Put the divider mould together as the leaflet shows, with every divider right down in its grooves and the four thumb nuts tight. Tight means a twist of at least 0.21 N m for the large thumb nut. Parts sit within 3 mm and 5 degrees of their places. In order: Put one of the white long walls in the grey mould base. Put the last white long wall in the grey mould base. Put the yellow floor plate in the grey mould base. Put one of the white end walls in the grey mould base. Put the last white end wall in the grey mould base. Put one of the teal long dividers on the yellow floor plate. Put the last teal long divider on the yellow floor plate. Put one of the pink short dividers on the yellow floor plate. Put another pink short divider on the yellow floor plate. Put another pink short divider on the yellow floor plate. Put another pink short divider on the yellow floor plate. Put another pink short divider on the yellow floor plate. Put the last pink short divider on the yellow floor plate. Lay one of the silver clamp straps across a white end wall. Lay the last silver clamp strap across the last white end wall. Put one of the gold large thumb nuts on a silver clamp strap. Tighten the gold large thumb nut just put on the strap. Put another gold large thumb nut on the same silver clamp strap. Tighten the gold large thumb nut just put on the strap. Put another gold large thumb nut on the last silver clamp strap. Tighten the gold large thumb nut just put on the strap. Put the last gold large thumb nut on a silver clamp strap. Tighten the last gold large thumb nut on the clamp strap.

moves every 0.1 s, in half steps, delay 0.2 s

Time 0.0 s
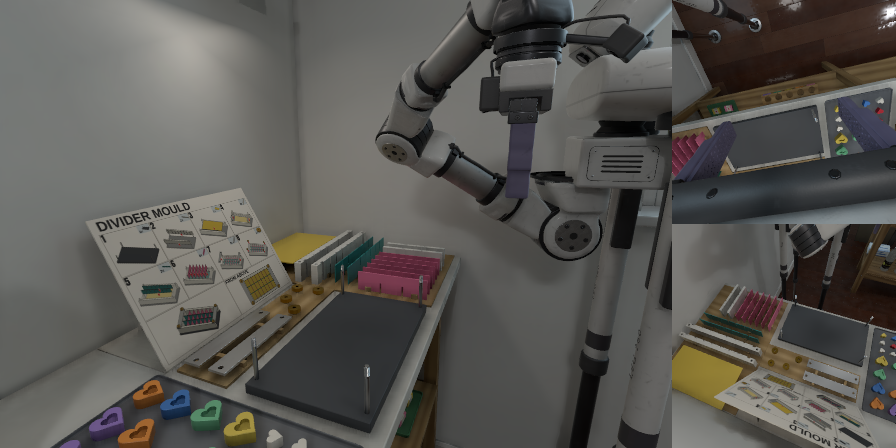C514 R553516357500600500458500409110e533500434

hold
R490504517500498502500e502500518
R473510542503496503500e505502546
R461512559503494503500e510504565
R461512566503494505500e514504571
R459514566503494505500e516506572
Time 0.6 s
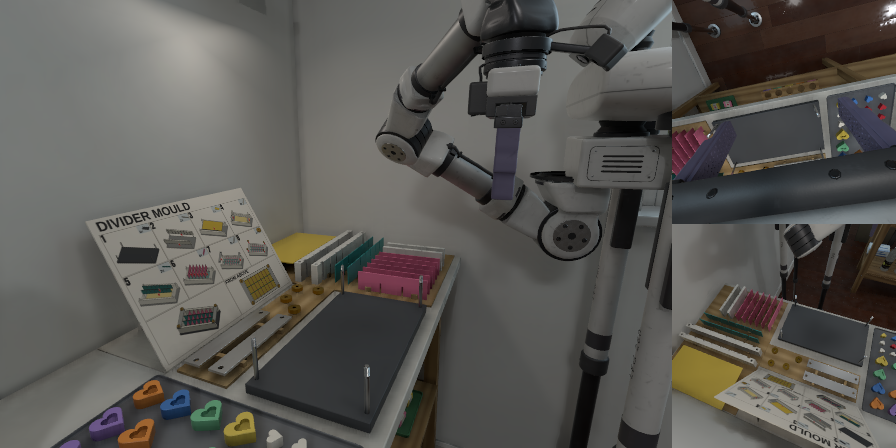C514 R548518364499600501460500408110e534501442

R455514567503494505500e520506571
R453516567503494505500e522508571
R455516567503494505500e523510566
R458516564503494505500e524510562
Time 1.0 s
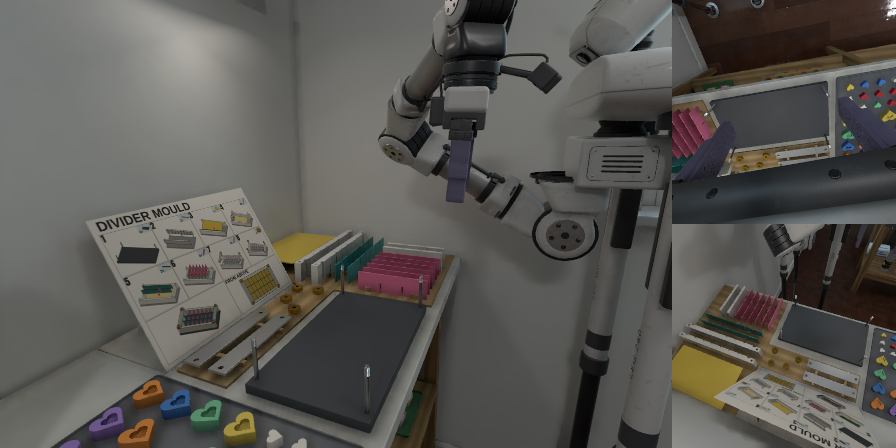C514 R539521378495600502464500407110e538502457

R460514564503494505500e525512560
R458514564503494505500e526512555
R458512564503494505500e528512553
R458512564503494505500e529512548
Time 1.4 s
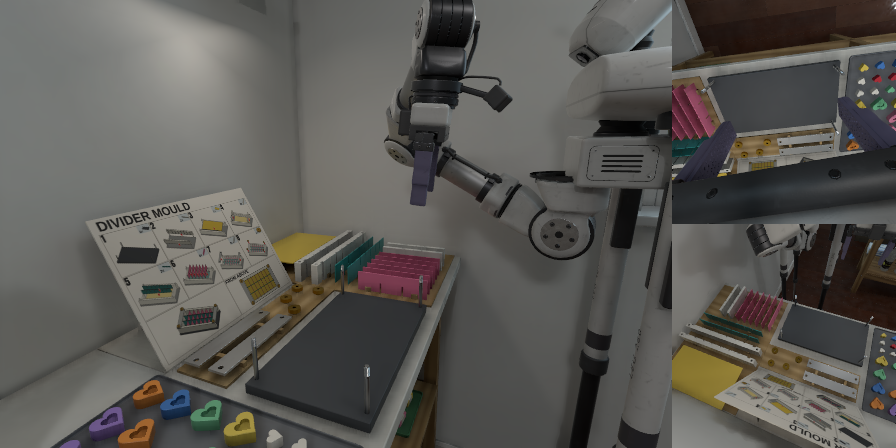C514 R530524391491599504469501405110e543505469

R460512564503494505500e528512547
R459512566503494505500e536504547
R459510566505494505500e545496547
R458510564505494505500e550492541
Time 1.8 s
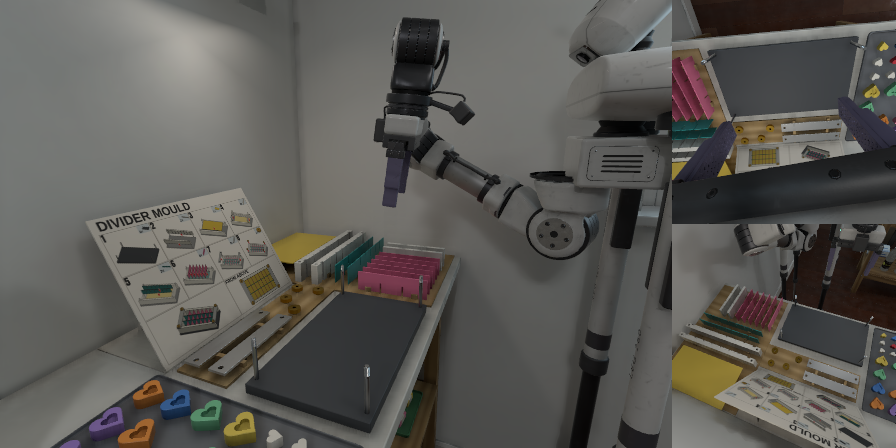C514 R522526404487599506473502404110e549507480

R458512562503494505500e547492538
R456514563503494505500
R456514563503494505500
R466512546
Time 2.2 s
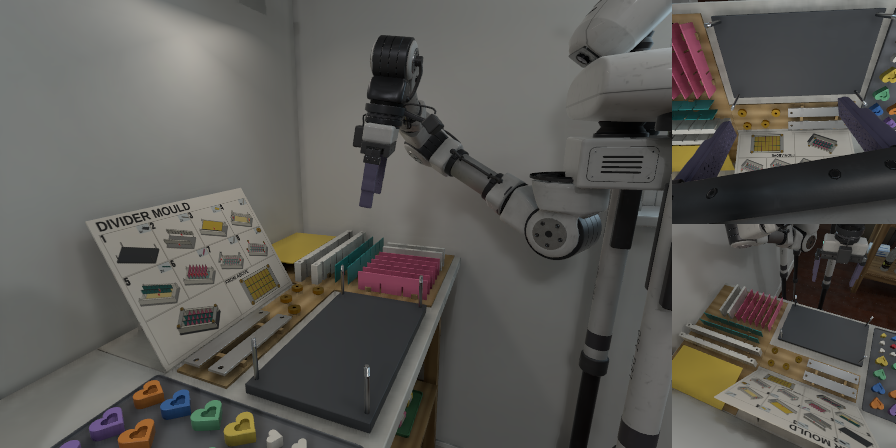C514 R512529419483598508478504403110e558507488

R485506522500498502500
hold
hold
R494500501500500502500
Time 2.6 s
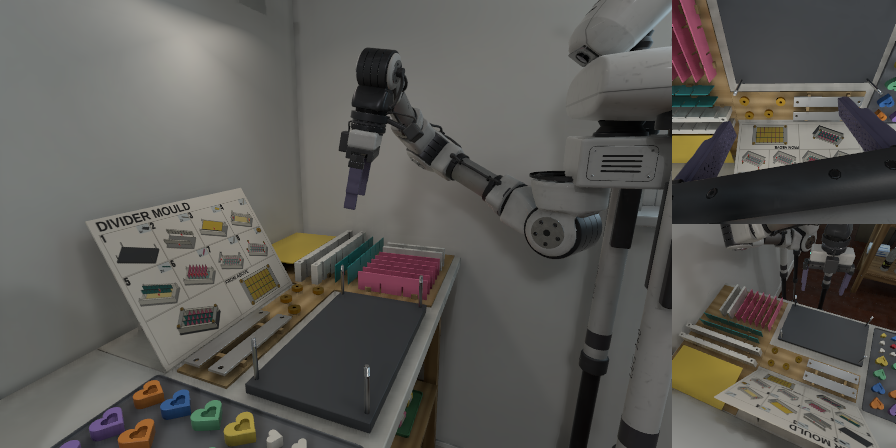C514 R509530424482598508479504402110e559510491

R470506514504500507500
R443510529507500513500
R427514537508500516500
R422514536509500518500
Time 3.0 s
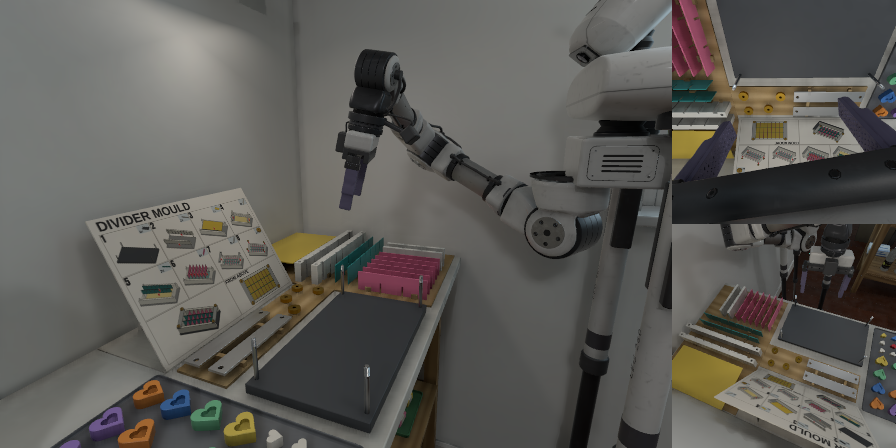C514 R503531426477597511479506402110e559511491

R423514532509500518500
R425514529509500518500
R425516531507500521500
R426516533507500521500
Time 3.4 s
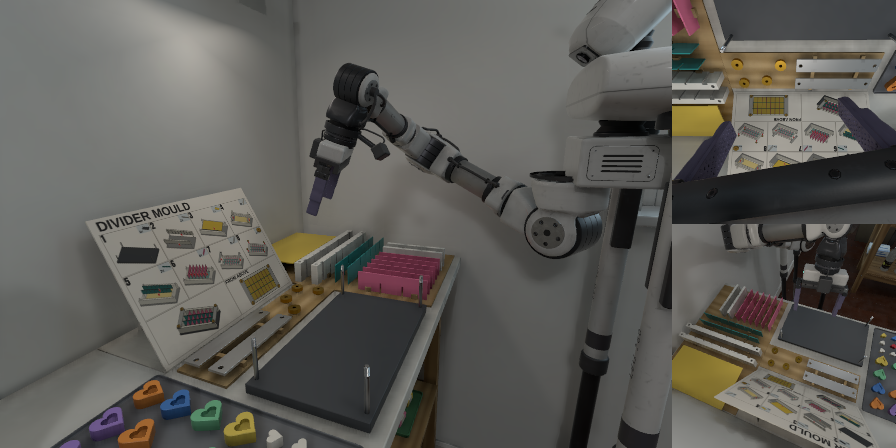C514 R487534433466593516478509403110e558513491

R424516535509500518500
R426514535509500518500
R426514533509500518500
R432514532507500519500
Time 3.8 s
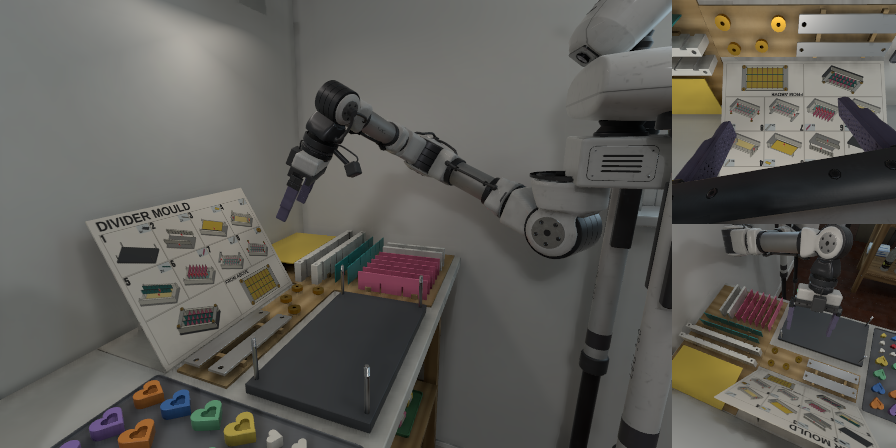C514 R472538440454586521477512403110e557515491

R455510519
R483504506501500506500
hold
R500500500
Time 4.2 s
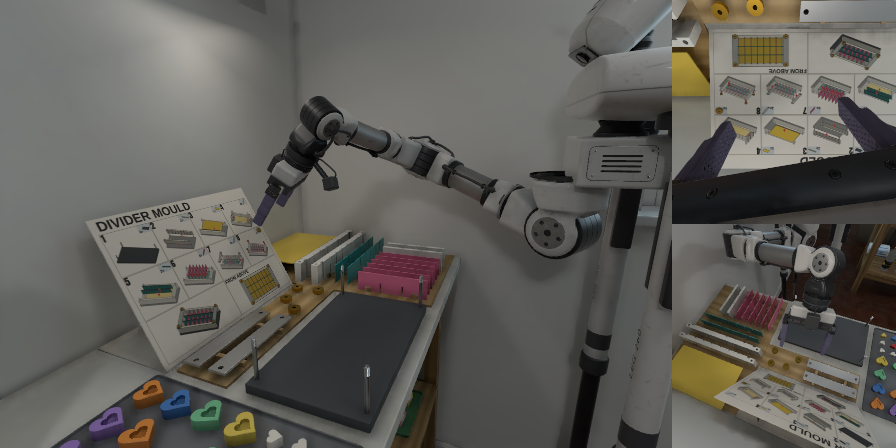C514 R463540444447582524476513404110e556516491

R500500502500502500500
R507500502493512496500
R513500503487524491500
R516502504483532488500
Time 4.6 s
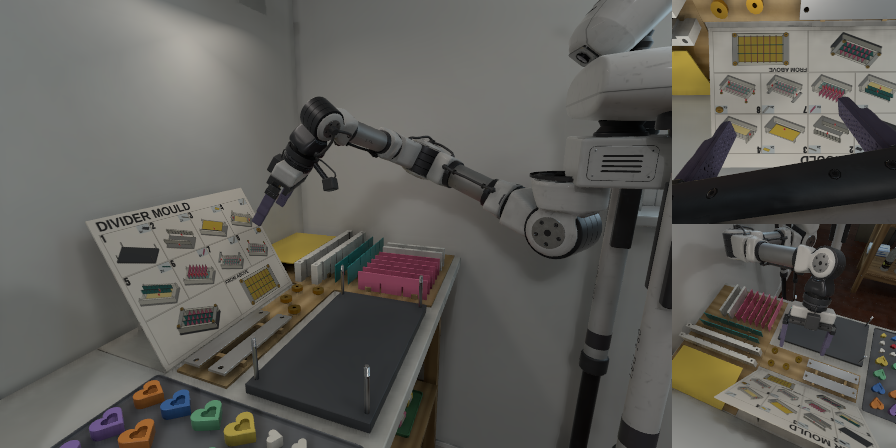C514 R463540445449582525473512405110e556516491

R514502505483534488500
R514500507483534490500e487504489
R516500504483532490500
R517500504483532488500
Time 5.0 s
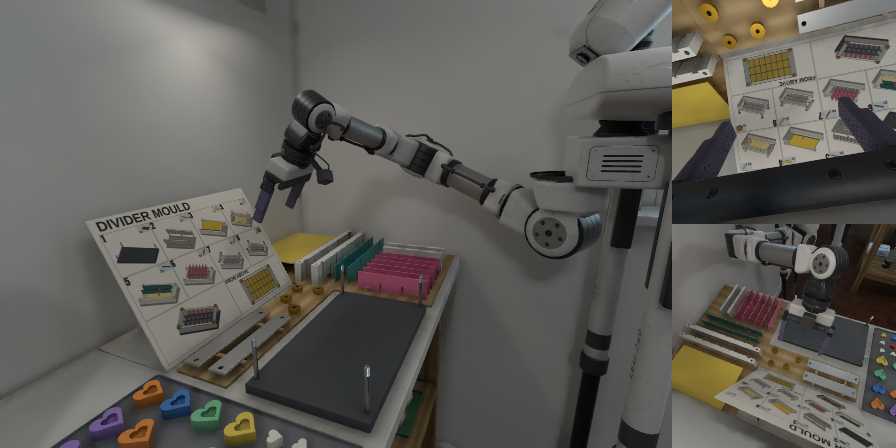C514 R466540446461589525452503413110e553516488

R518500506484532487500
R518500506484532487500
R516502504483532490500
R516502504483534490500e499492496
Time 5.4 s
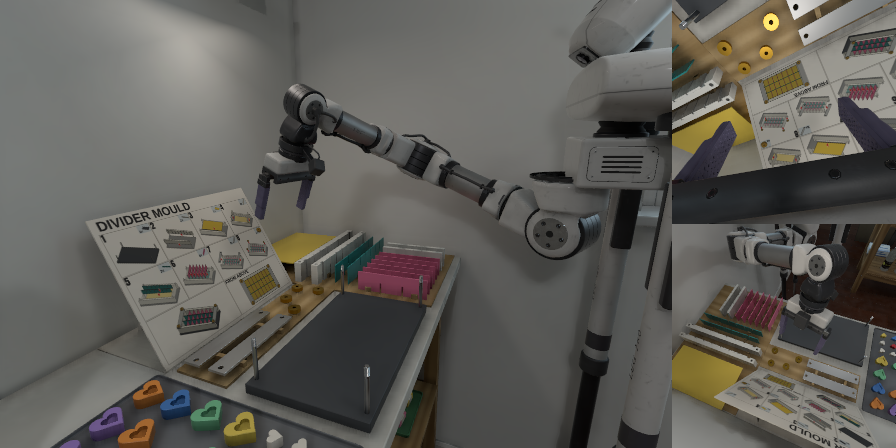C514 R470540447475594521433499426110e551516487

R517500504483534488500e505480497
R517498504483532488500
R515498502483532488500
R513502503483532488500
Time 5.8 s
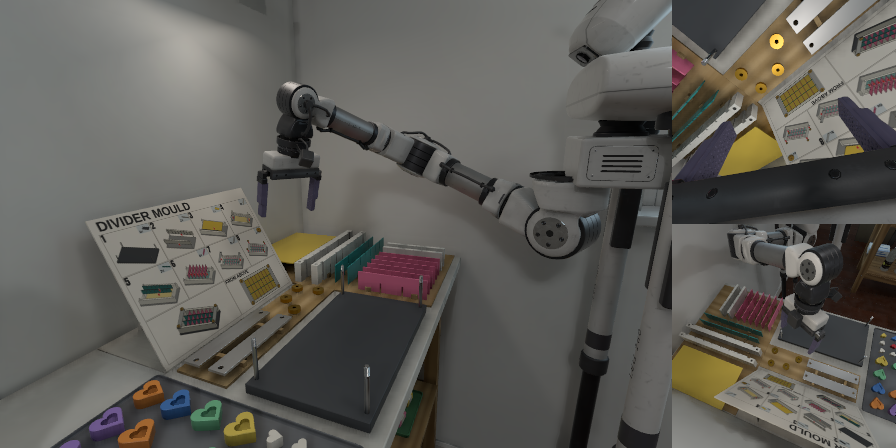C514 R473540447486598514417496444110e552513486

R514502505483532490500
R516500504485532489500
R515498502485530489500e507492502
R508498500490520492500
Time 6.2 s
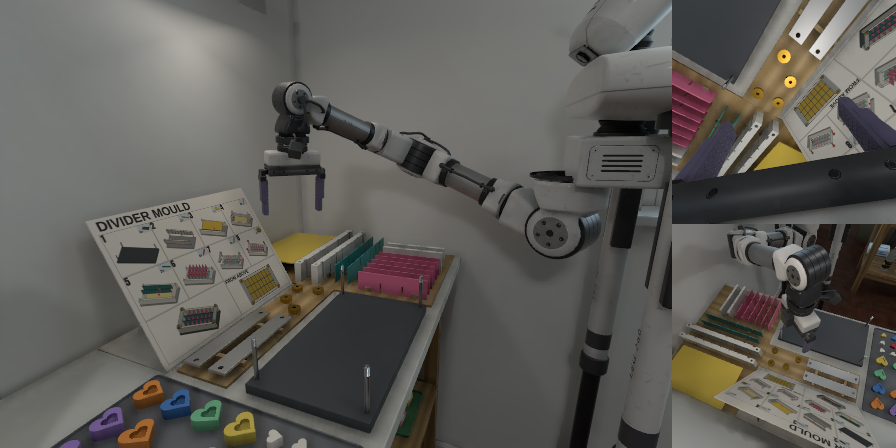C514 R476540448496600504406498465110e551515487

hold
hold
R500500500
R503500505500502500500
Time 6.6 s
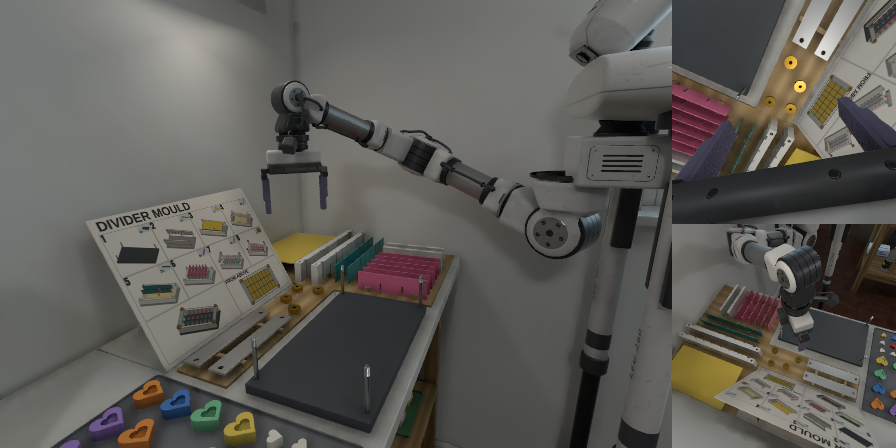C514 R477540448500600500403500474110e552514487

R512506530500512500500
R520512557500524500500
R525516568500532500500
R527516565500534500500
R524512564500532500500
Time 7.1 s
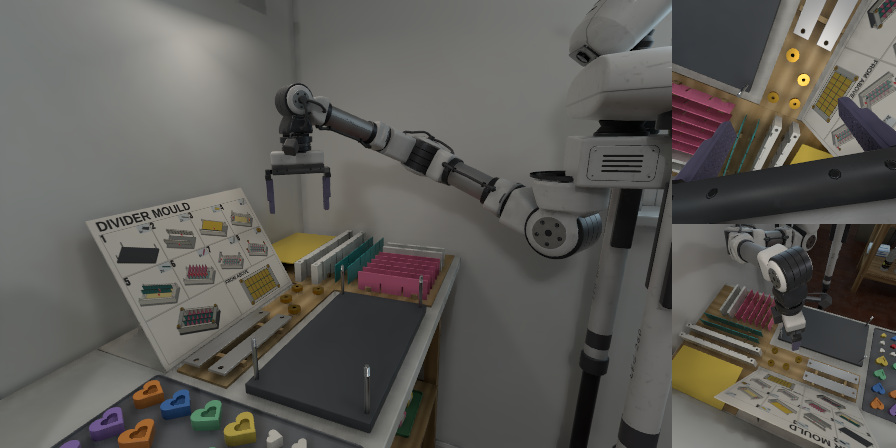C514 R481542458500600500401500488110e558515492

R523508566500532500500
R523510568500532500500
R526512570500532500500
R524514572500532500500
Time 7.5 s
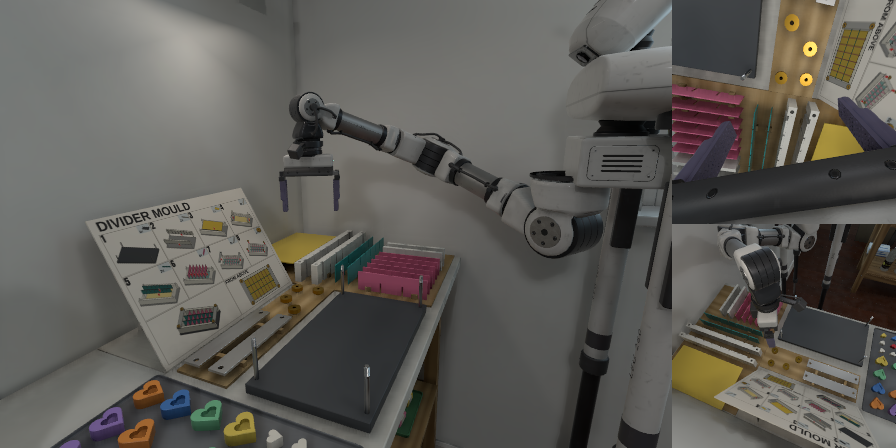C514 R486544471500600500401500511110e566516498

R520514573500532500500
R520514571500532500500
R520512565500530500500
R515508542500520500500
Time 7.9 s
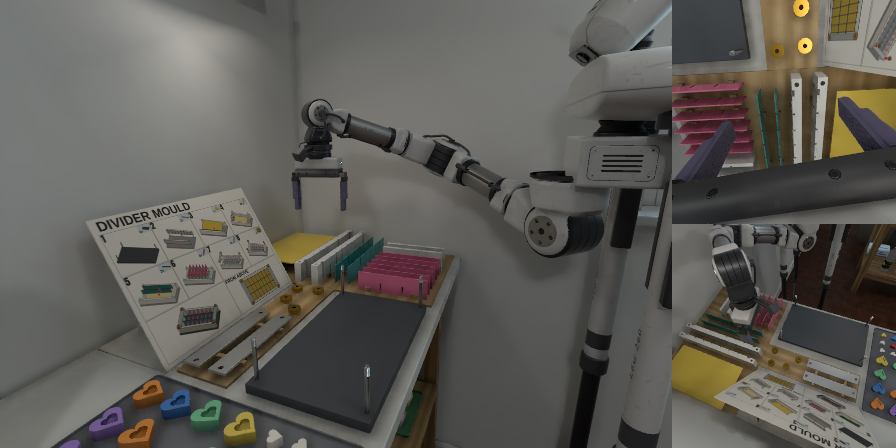C514 R489546484499600499405500531110e574517503

hold
hold
hold
hold
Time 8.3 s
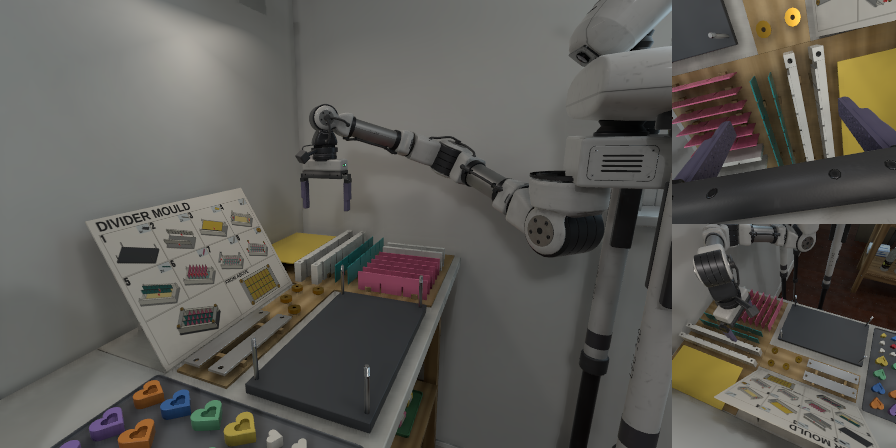C514 R492548491499600499409500542110e577518505

R509514527500500500486
R517528551500500500473
R521538567e533514516
R520540563500500500460e533498510
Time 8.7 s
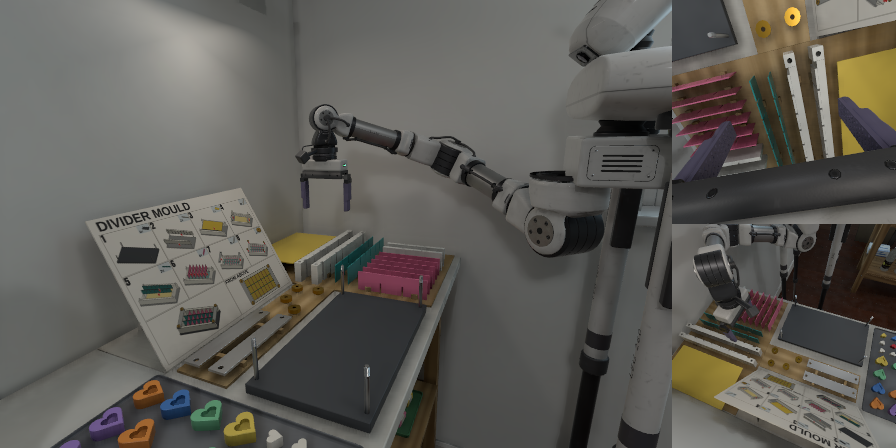C514 R493550495499600500409500542110e579519506

R522538563502500500460
R523534566502500500461
R523534568500500500500
R520538565500500500476
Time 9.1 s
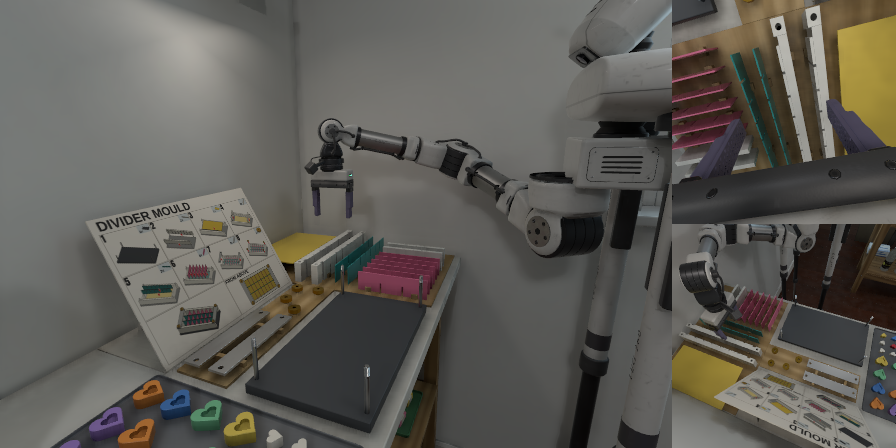C514 R497557508500600500409500542073e586521509

R518540564
R513544561
R508554541
R502562516
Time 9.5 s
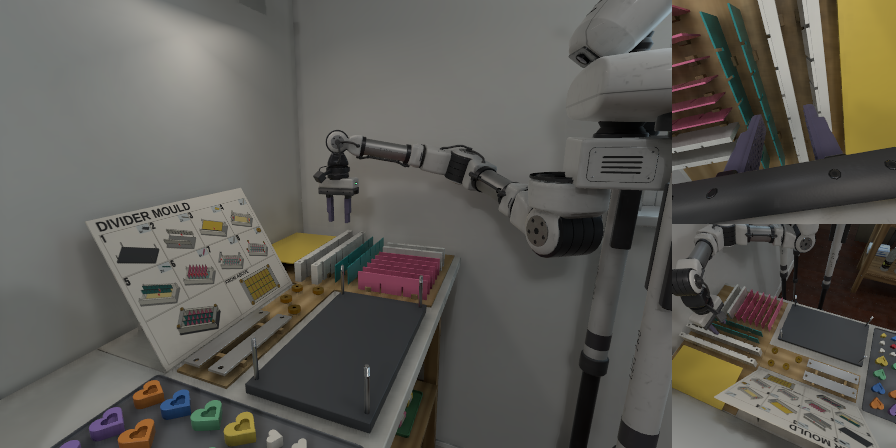C514 R501565521499600500409500542042e590526511

R498568500
R500564498
R500540498
hold
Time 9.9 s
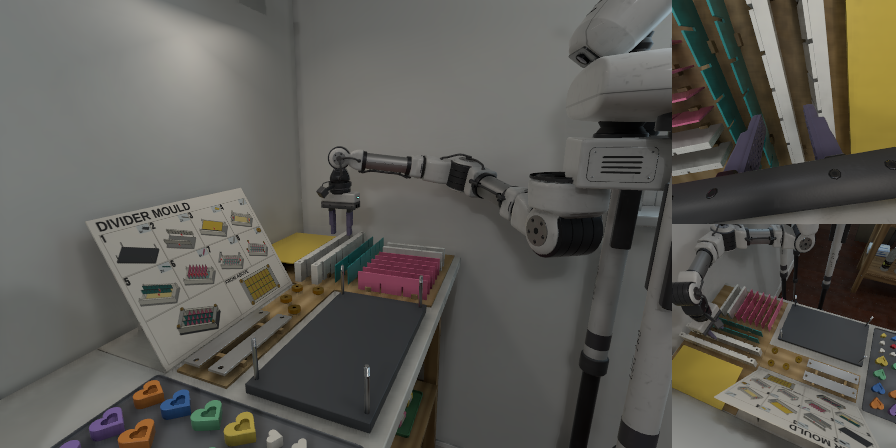C514 R502578525500600500409500542042e591532513

R500500500
hold
R500504500
R504522501
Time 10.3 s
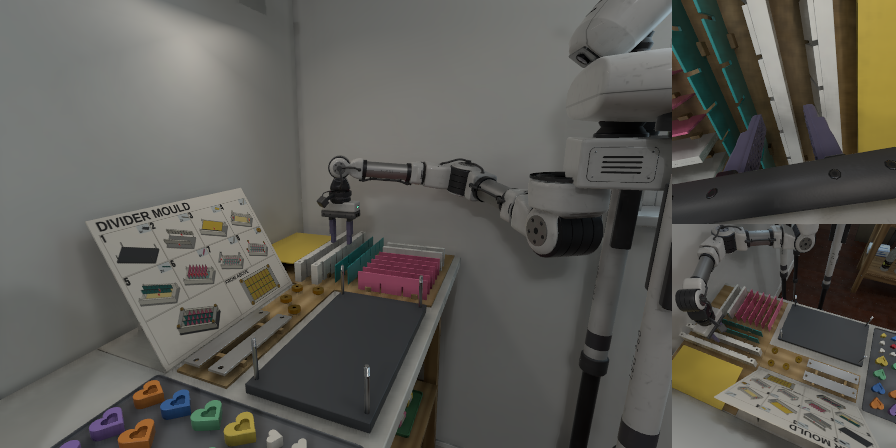C514 R502582525500600500409500542042e591533513

R507544502498500500503
R505556503
R502554501
R500534500500500500495
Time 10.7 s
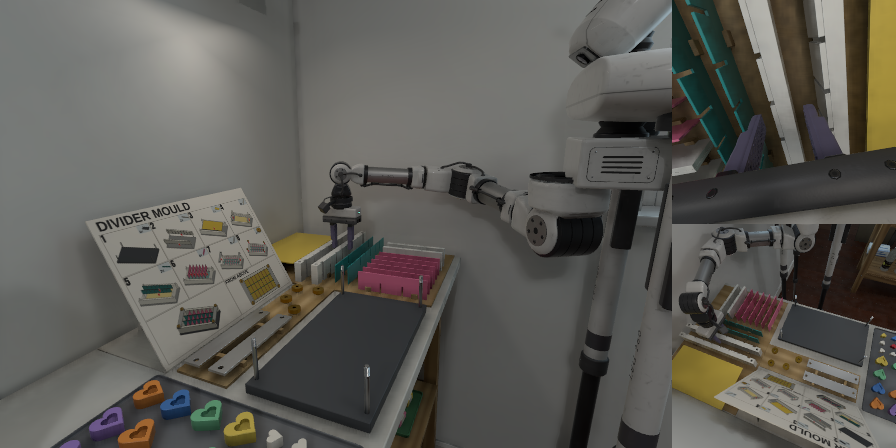C514 R503589525499600499409500542045e592537514

hold
hold
R500500500500500500460
hold
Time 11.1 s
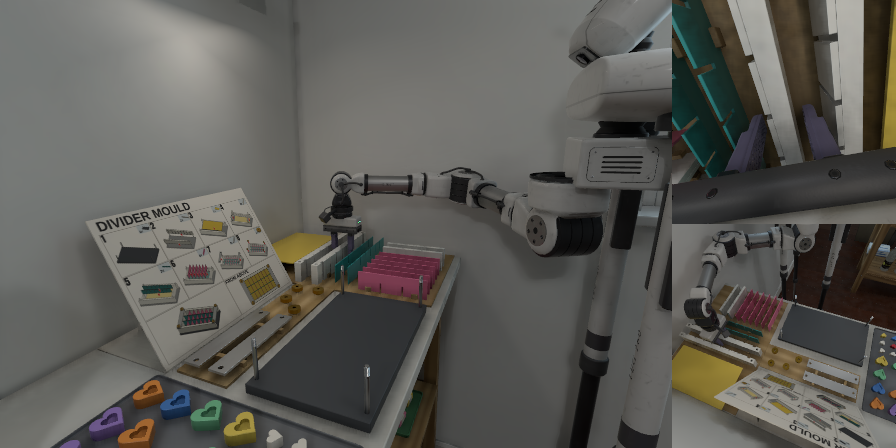C514 R503593525499600499409500542040e592539514

hold
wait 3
R502490501
R502478501
R502470501
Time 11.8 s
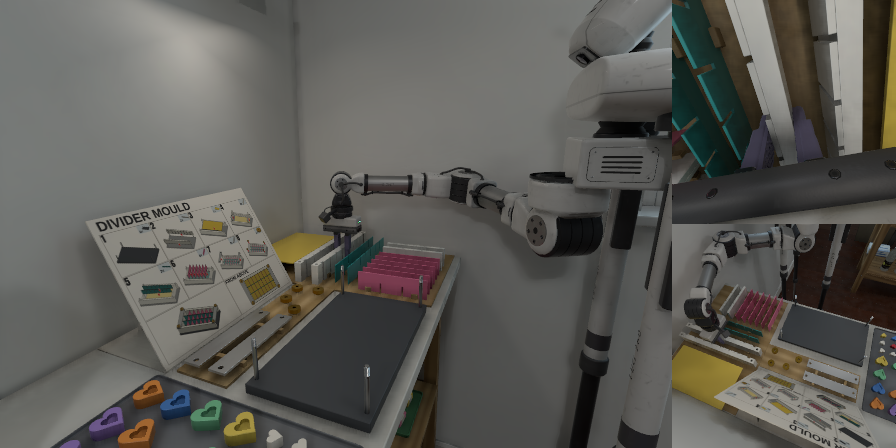C514 R503593525499600499409500542020e593539514

R502468500
R501458498
R500446498
R500436498
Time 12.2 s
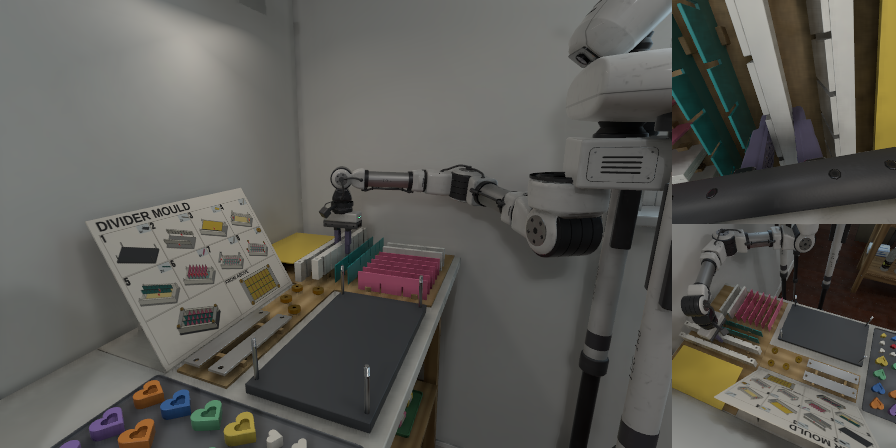C514 R503588526499600499409500542020e593536514

R501436498
R500436500
R500442500
R500462500
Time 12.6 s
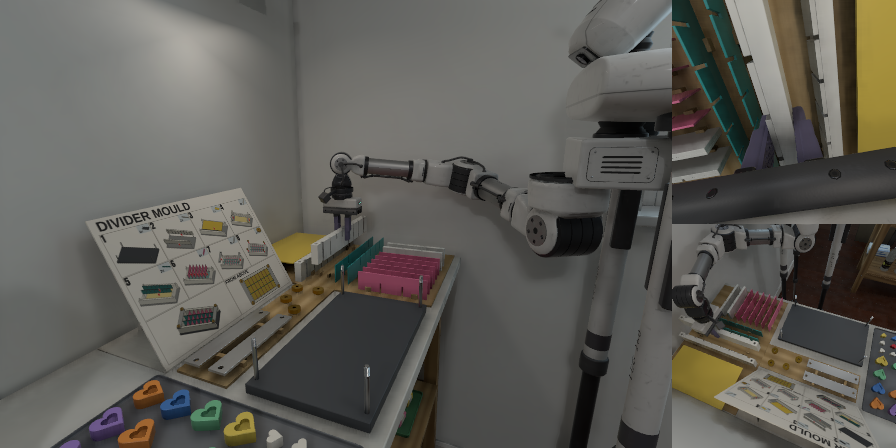C514 R503576525499600499409500542020e592529512

hold
R500498500
hold
R500498494
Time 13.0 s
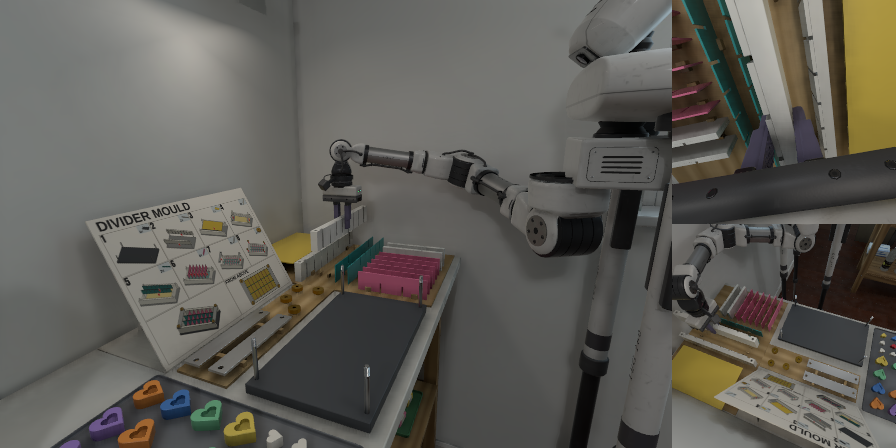C514 R503570525499600499409500542020e591527512

R500492469
R500486442
R502480425
R503480421
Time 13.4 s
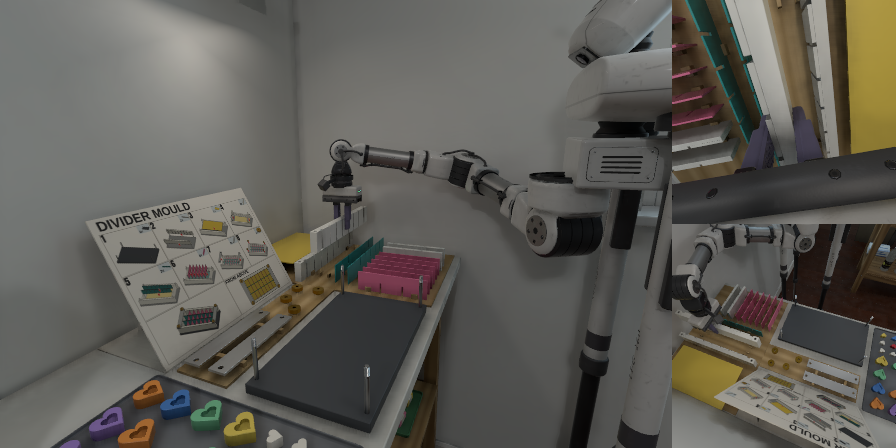C514 R503569519499600499409500542020e592526512

R501482423
R500484426
R498486424
R497488422
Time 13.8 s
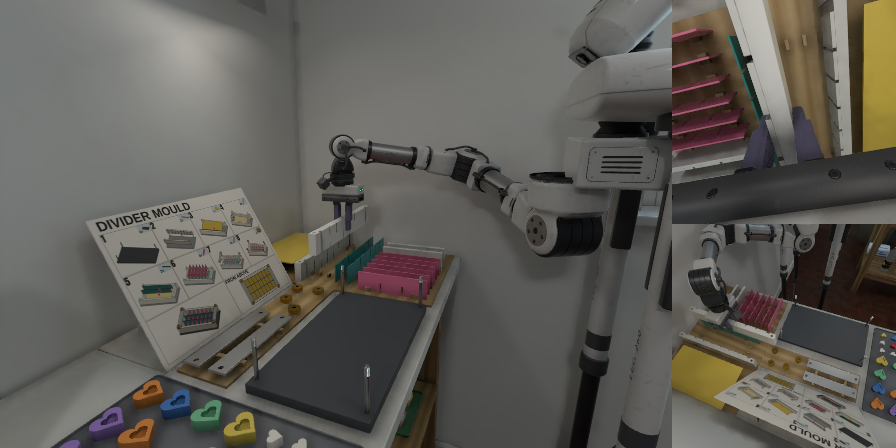C514 R503566504499600499409500542020e592523511

R498488424
R496486425
R492490426
R487496423
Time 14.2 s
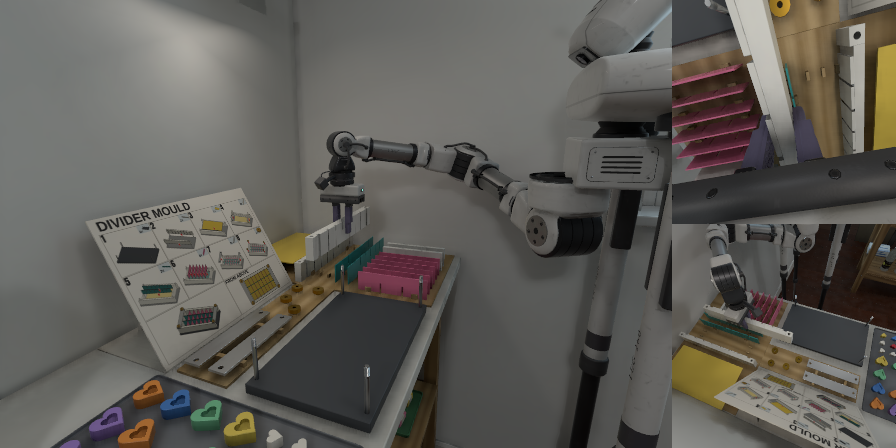C514 R503564488499600499409500542020e589521510

R484498421
R485498423
R485498425500498500500
R484498428
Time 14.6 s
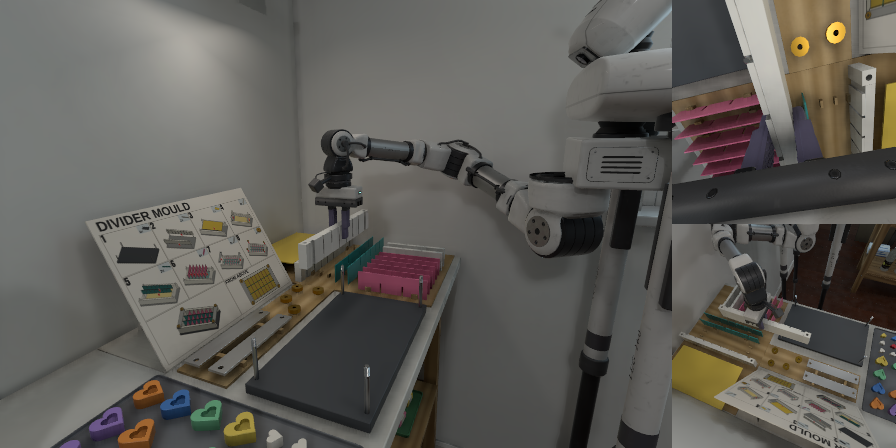C514 R500563472499600499409500542020e582519507

R482496430
R482496428
R482496428
R483496426
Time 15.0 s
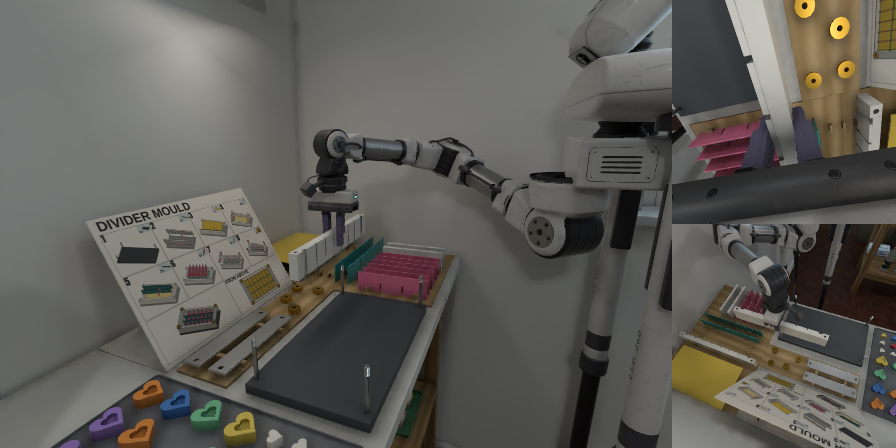C514 R496563457500600499409500542020e574517503

R486496427
R487494431
R491496457
hold
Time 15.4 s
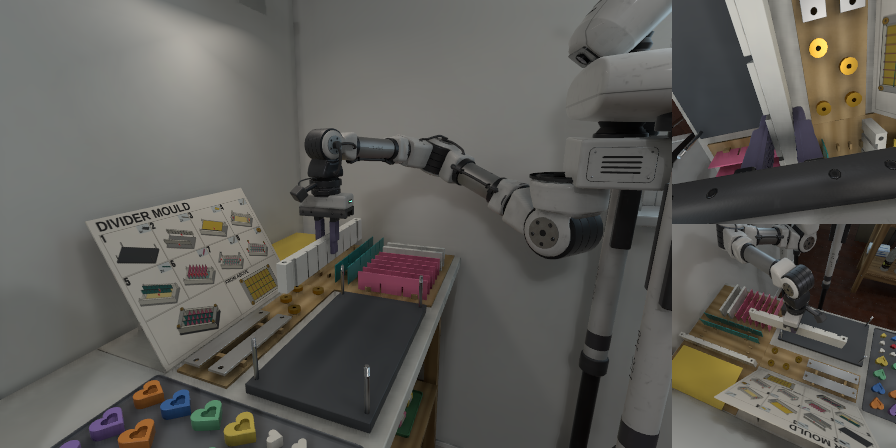C514 R493563441500600499409500542020e565515497

R500498500
hold
R500498498
R498502490
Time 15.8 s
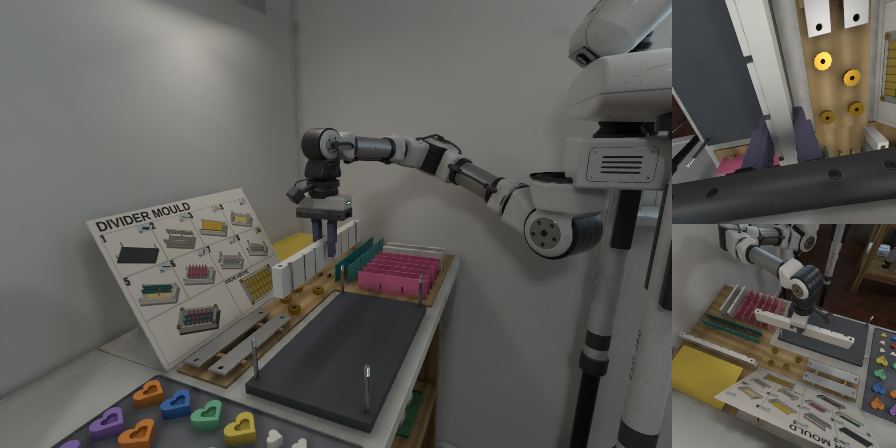C514 R493563440500600499409500542020e563515496

R493506481
R485508467
R481510455
R481510449
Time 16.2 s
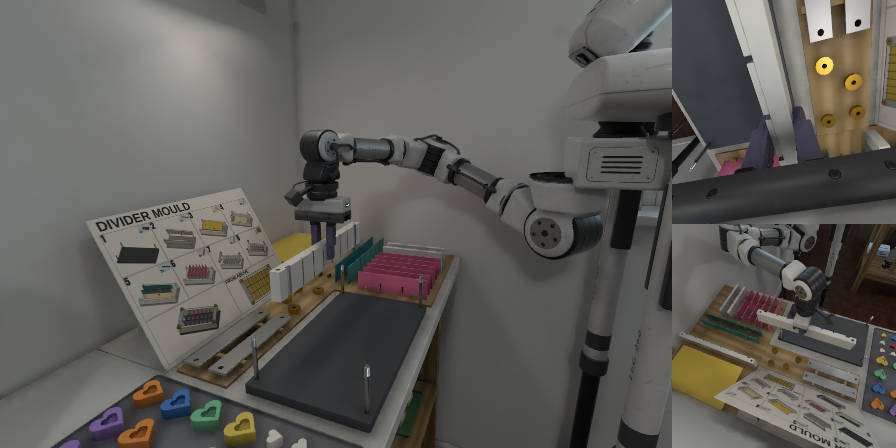C514 R491564436500600499409500542020e561515494

R482510451
R480510453
R479512458
R481508466
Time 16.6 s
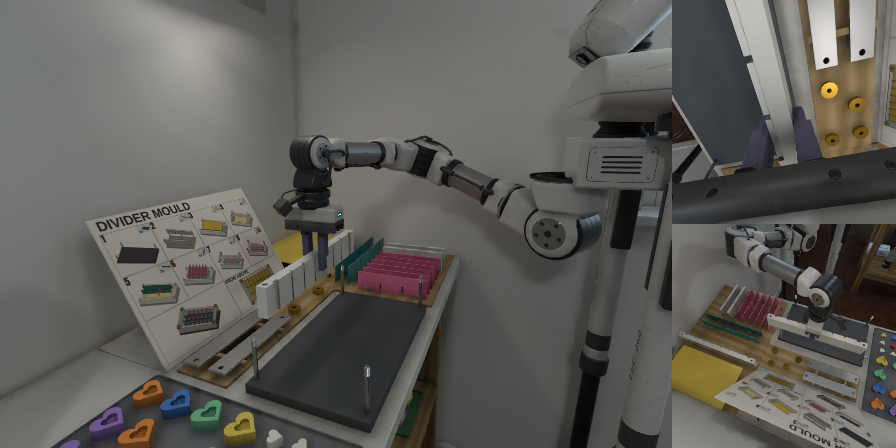C514 R487567426500600499409500542020e553516488

R485504473498500500500
R489500480
R492502485
R496500493
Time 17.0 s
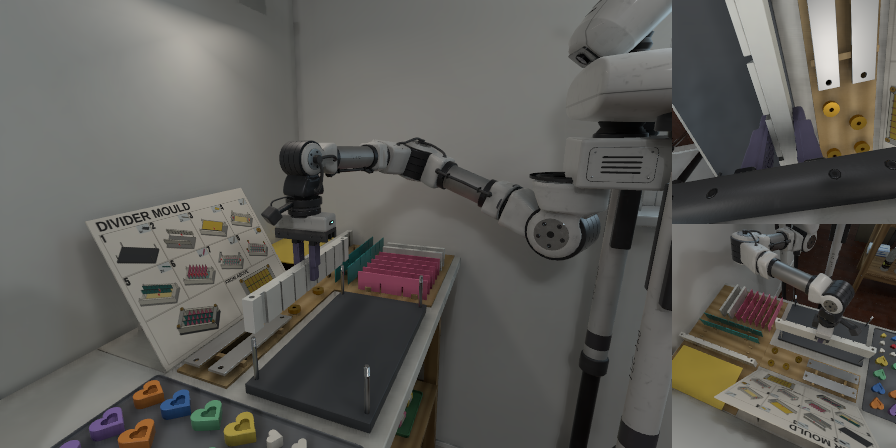C514 R484569420500600499409500542020e548517484

hold
hold
R502500500
R502502501
R504504501
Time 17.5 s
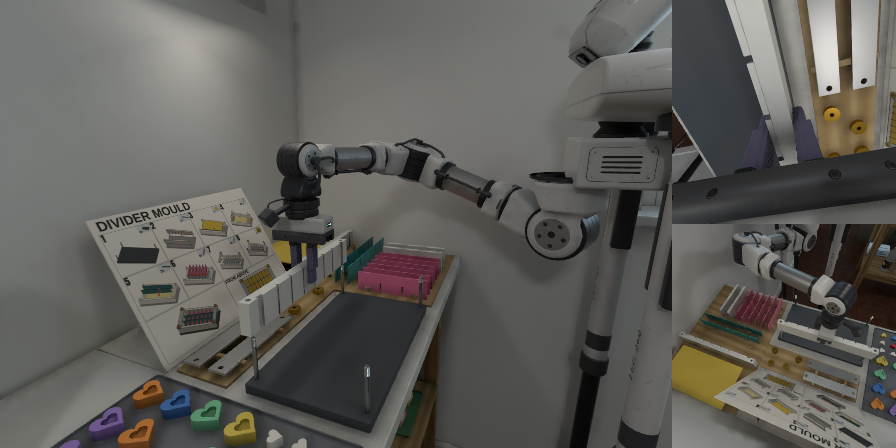C514 R483569419500600499409500542020e548517483

R504504501
R502504501
R502502501
hold
